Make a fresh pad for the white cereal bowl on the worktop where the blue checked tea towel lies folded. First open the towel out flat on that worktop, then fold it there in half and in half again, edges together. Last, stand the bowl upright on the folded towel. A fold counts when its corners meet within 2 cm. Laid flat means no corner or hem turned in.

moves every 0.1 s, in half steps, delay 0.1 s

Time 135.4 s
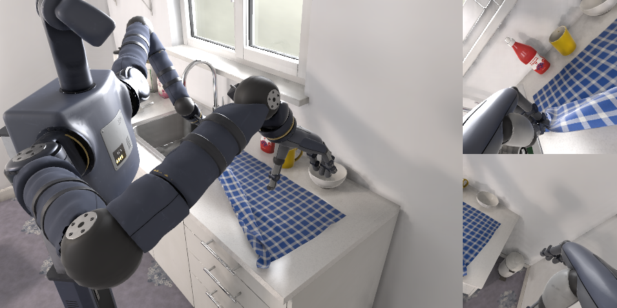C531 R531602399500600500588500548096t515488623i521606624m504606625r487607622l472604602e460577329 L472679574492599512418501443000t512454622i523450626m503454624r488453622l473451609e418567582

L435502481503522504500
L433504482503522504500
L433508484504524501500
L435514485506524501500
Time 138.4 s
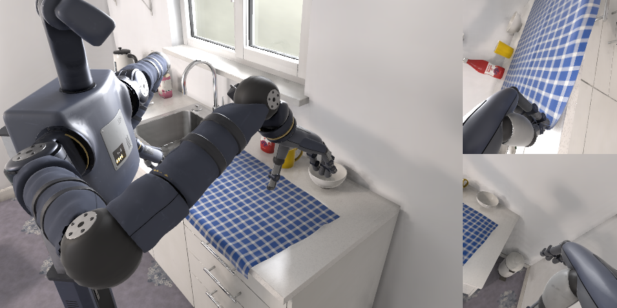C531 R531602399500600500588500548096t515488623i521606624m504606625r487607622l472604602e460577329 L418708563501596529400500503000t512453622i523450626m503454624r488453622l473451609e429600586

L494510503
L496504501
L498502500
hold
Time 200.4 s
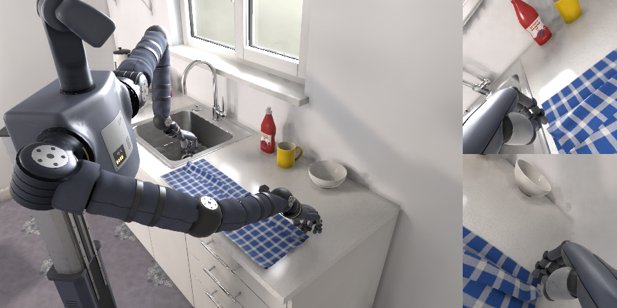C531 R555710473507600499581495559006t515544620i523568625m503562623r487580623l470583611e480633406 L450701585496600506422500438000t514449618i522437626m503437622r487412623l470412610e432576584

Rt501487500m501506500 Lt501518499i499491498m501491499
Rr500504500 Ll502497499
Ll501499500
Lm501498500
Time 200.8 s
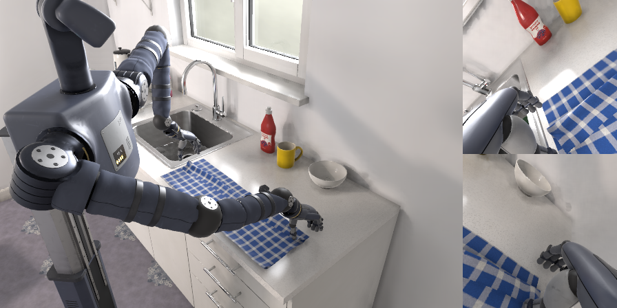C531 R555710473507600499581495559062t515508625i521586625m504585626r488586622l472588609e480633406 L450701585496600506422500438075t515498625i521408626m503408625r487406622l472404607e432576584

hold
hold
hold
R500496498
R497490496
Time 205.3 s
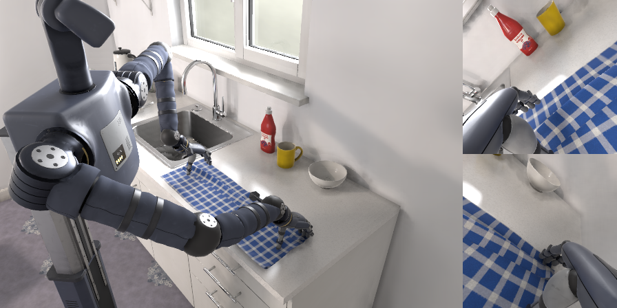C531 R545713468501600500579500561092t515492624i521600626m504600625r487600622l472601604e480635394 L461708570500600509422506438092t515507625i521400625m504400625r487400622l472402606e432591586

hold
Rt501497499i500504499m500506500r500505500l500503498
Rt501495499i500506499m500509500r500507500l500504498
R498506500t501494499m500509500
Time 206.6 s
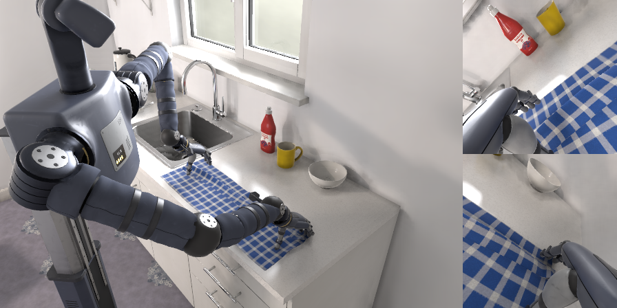C531 R545714468501600500579499561096t516487622i521604625m504609625r487607622l472604602e480635394 L461708570500600509422506438092t515507625i521400625m504400625r487400622l472402605e432591586

Rt499502501i500502499
Ri500503499m500497501
Rm500497501
R500502498t500501500m500497501 L500498500t500505499i500495499m500494500r500494500l500494497
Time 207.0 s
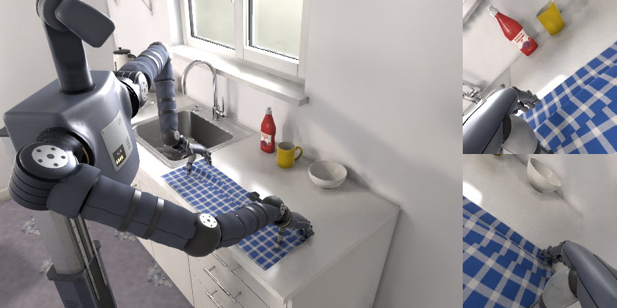C531 R544714468501600500579499561096t515488623i521605625m504608625r487607622l472604602e480635394 L461708570500600509422506438092t515507625i521400625m504400625r487400622l472401605e432591586

R500496498i500501500m500496501 L496496499498500502500t500506498r500493499
R500488500i500499500 L490496499i500496499
R500476498t500499500 L482492499497502505500
R497470496m500501500 L473488498497502505500
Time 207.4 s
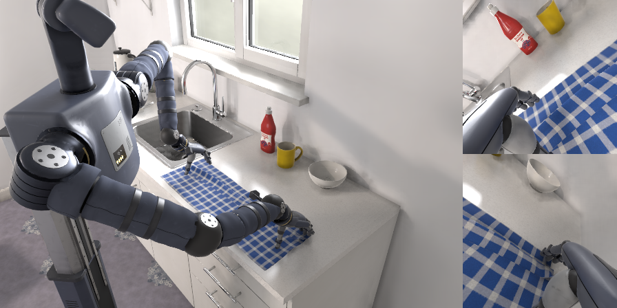C531 R544712468500600500579500561096t515489623i521606624m504605626r487607622l472604602e480635393 L460707570499600508421504438096t515512623i521395624m504394625r487393621l472396603e432589586

R495474495 L467490497495502505500
R491482495 L461494498493502507500
R489490492498500502500e496500486 L457494498495502507500
R486494488496500503500 L459494494495502505500
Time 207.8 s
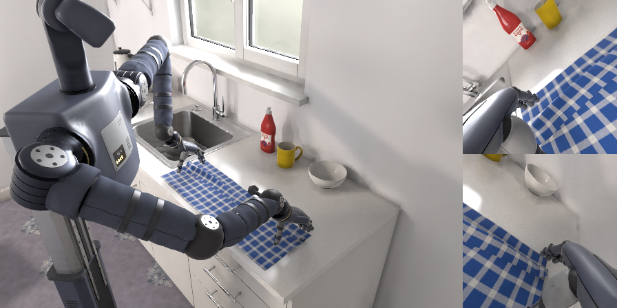C531 R543707467500600499579500561096t515488623i521606624m504606626r487607622l472604602e482633389 L452705569494600504420498440096t515513623i521395624m504394625r487393621l472396602e432585585

R482498486 L459494494495500505500
R480498487 L457494496495500505500
R478498485498500502500 L459494494495502505500
R477498483496500503500 L460496490493502505500
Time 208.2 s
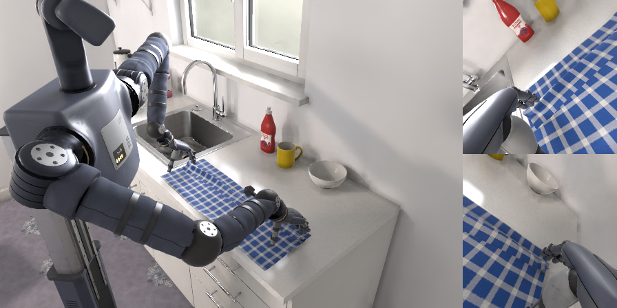C531 R539706464499600498579502561096t515488623i521606624m504606626r487607622l472604602e481633385 L443704568491600500420493441096t515513623i521395624m504394625r487393621l472396602e432582585

R477498481 L458498490493502505500
R477502481498500502500 L458504490493502505500
R475512481 L462516491
R477520483 L469528492
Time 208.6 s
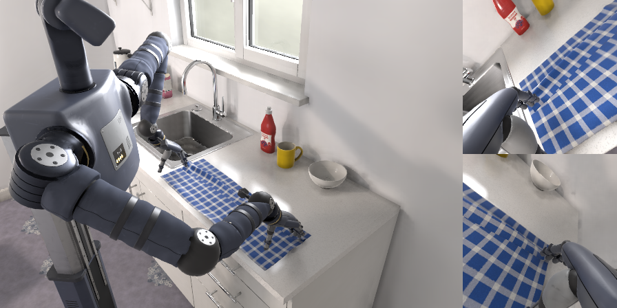C531 R534706460498600496579504561096t515488623i521606624m504606626r487607622l472604602e480633379 L433704565487599495419487442096t515513623i521395624m504394625r487393621l472396602e432581585

R480524487 L479528493
R484522490 L487522496
R489516496 L494516499
R495510497 L498510498
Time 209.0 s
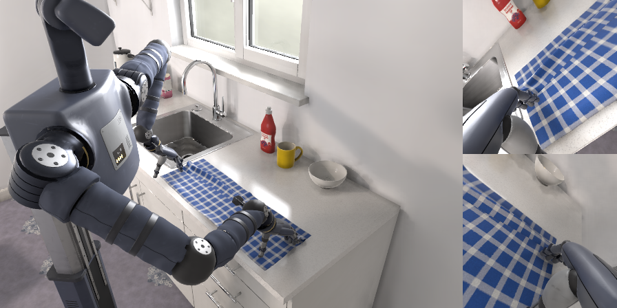C531 R530711457497600496579505561096t515488623i521606624m504606626r487607622l472604602e478636376 L429710564487599495419486442096t515513623i521395624m504394625r487393621l472396602e431589586

hold
L500502500
hold
hold
hold
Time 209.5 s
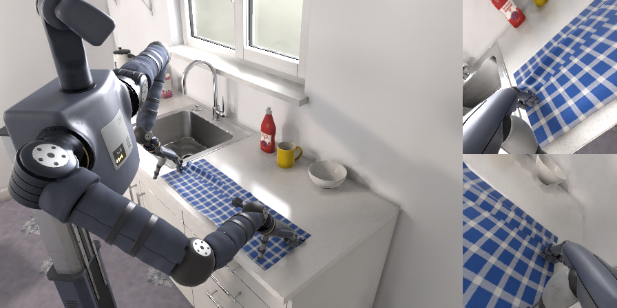C531 R530712457497600496579505561096t515488623i521606624m504606626r487607622l472604602e477636376 L429711564487599495419486442096t515513623i521395624m504394625r487393621l472396602e431590586

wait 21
R502500502 L504498501
R507498505 L509498507
R514498510 L514500510
R518500512 L518502514
R520500515 L521504517
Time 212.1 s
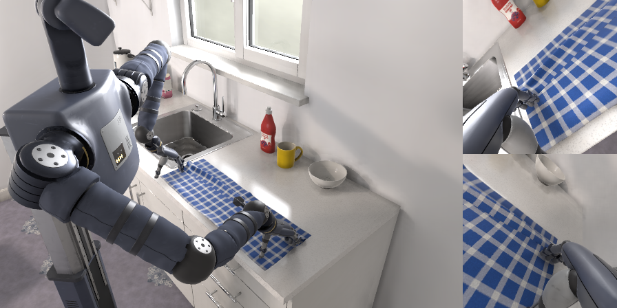C531 R531712458497600496579504561096t515488623i521606624m504606626r487607622l472604602e478636378 L431710565487599495419486442096t515513623i521395624m504394625r487393621l472396602e431589586

R521500517 L521502521
R523500517 L521500521
R522500515 L519500519m500499500
R518500514 L516500516
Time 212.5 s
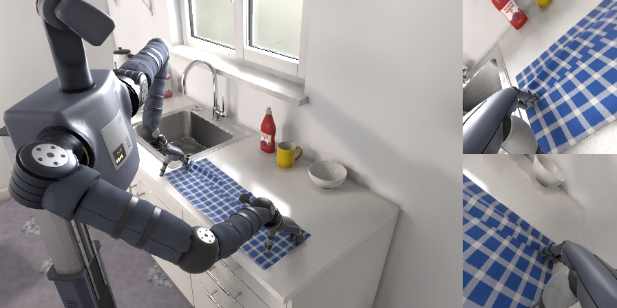C531 R536712462497600496579505561096t515488623i521606624m504606626r487607622l472604602e479635384 L435711569487599495419486442096t515513623i521395624m504394625r487393621l472396602e431587586

R514500512 L514500514
R511502508 L512500510
R508502503 L507500505m499498500
L502500502
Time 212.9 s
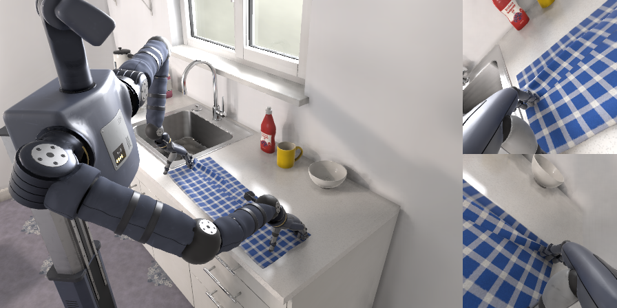C531 R539712464497600496579505561096t515488623i521606624m504606626r487607622l472604602e480634388 L439711573487599495419486442096t515513623i521395624m504394625r487393621l472396602e432585585

R500500500m500501500
L500500500
hold
Rm500501499
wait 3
Lm500500499
hold
Lm501500500
hold
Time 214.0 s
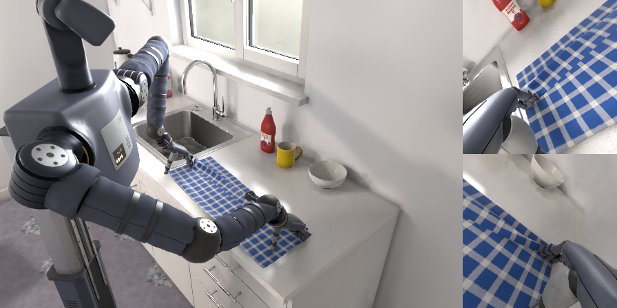C531 R540712465497600496579504561096t515488623i521606624m504607625r487607622l472604602e480634389 L439711573487599495419487442096t515513623i521395624m504393625r487393621l472396602e432585585

hold
hold
Lm500501500
hold
Rm500500501 Lm499501500
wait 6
Rm500499499
hold
Lm501500501
hold
R500500500m500501500
Rm500501501
hold
hold
Lm500499499
hold
R502500502
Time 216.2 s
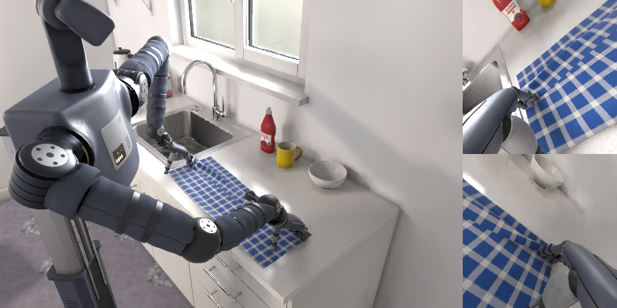C531 R540712465498600496579504561096t515488623i521606624m504606626r487607622l472604602e480634389 L439711573487599495419487442096t515513623i521395624m504394625r487393621l472396602e432585585

R505500503 L502496502
R507500507m500500499 L502494502
R511500508 L505492503502500500500
R518500510 L507490503502500498500m500501500
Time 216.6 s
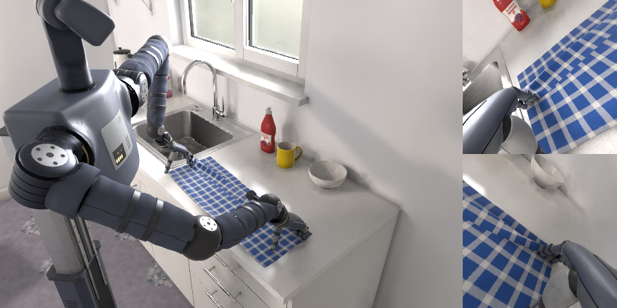C531 R541712466497600496579504561096t515488623i521606624m504606625r487607622l472604602e480634390 L439710573487599495419487442096t515513623i521395624m504393625r487393621l472396602e432584585

R522500513 L509488505502500498500
R525500517 L509488507502500498500
R523500517 L511486508503500495500
R523502517 L511486508503500495500
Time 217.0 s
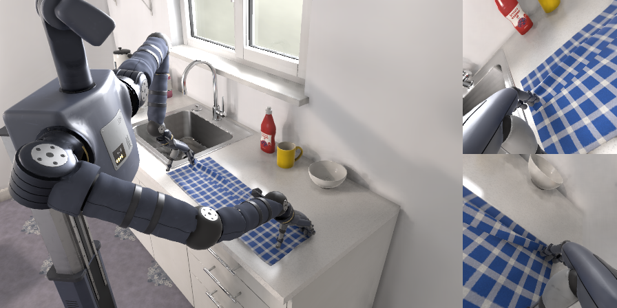C531 R546712469497600496579505561096t515488623i521606624m504606625r487607622l472604602e481633397 L441708575489599497419489442096t515513623i521395624m504394625r487393621l472396602e432582585

R522502515m500501501 L513488508503500495500
R520502511 L514490510503500495500
R516500510 L512492510501500496500
R511500508m500501500 L510496511502500498500
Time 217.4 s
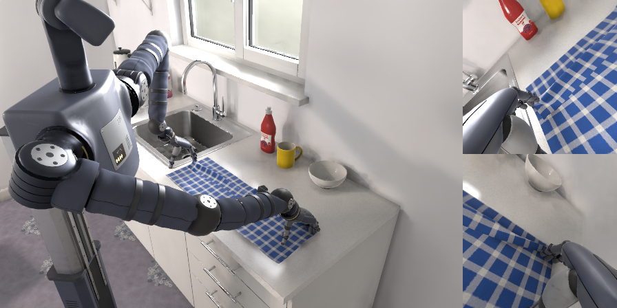C531 R550712472497600496579504561096t515488623i521606624m504606625r487607622l472604602e480632407 L444705577493600499419493442096t515513623i521395624m504394625r487393621l472396602e432580585

R509502505 L509498507502500498500
R505502503
hold
hold
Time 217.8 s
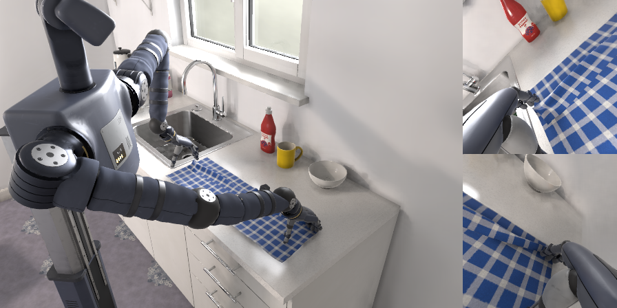C531 R552712473498600496579504561096t515488623i521606624m504606625r487607622l472604602e479632411 L446705578494600500419495442096t515513623i521395624m504394625r487393621l472396602e432579585

R500500498
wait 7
Rm499500500
hold
hold
hold
R500502500502500498500
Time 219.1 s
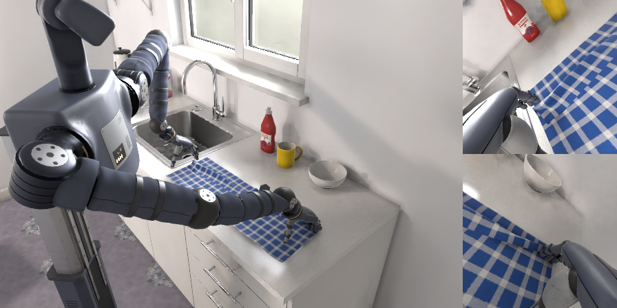C531 R552712473498600496579504561096t515488623i521606624m504607625r487607622l472604602e479632411 L446705578494600500419495442096t515513623i521395624m504394625r487393621l472396602e432579585

R500504500503500495500
R498506498505500493500
R497508496505500493500
R498506498505500493500m501500500
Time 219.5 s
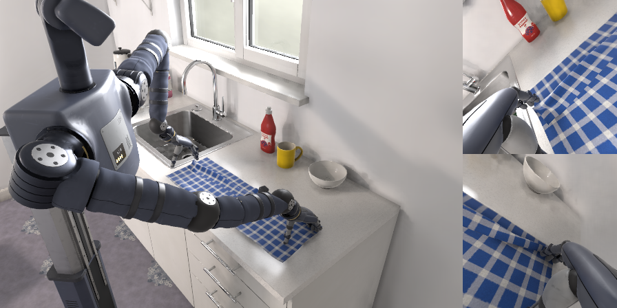C531 R552713473501600498579500561096t515488623i521606624m503607625r487607622l472604602e479633409 L446705578494600500419495442096t515513623i521395624m504394625r487393621l472396602e432579585

hold
hold
Rt501500500
hold
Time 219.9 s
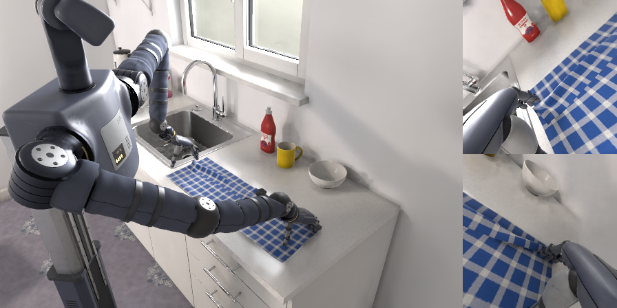C531 R552713473504600500579497561096t514488623i521606624m504607625r487607622l472604602e479634406 L445705578494600500419495442096t515513623i521395624m504394625r487393621l472396602e432579585

hold
Rt502501500
Ri501509496m500511497r499512495l498504497
R500504500i502513494m500514496r498514494
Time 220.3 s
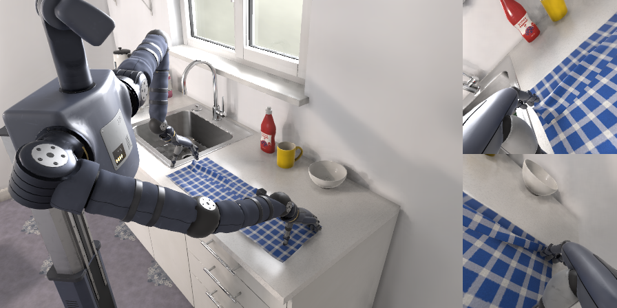C531 R552713473503600500579497561096t515487623i521606624m504607625r487608622l472604602e479634406 L446705578494600500419495442096t515513623i521395624m504394625r487393621l472396602e432579585

Ri502513494m500513496r498514494
Ri501511495m500508498r499508496
Rm500506499
hold
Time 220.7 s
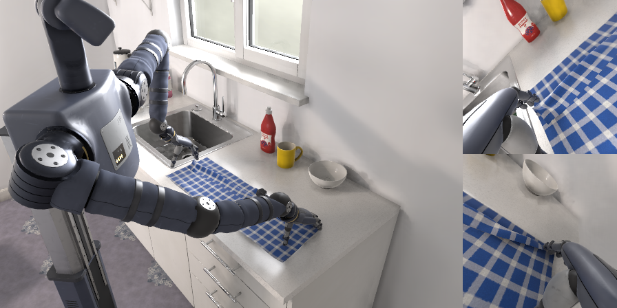C531 R552714473503600500579497561096t514487622i523622616m504622621r485624615l471605602e479634406 L446705578494600500419495442096t515513623i521395624m504394625r487393621l472396602e432579585

Rm500505499
hold
hold
hold
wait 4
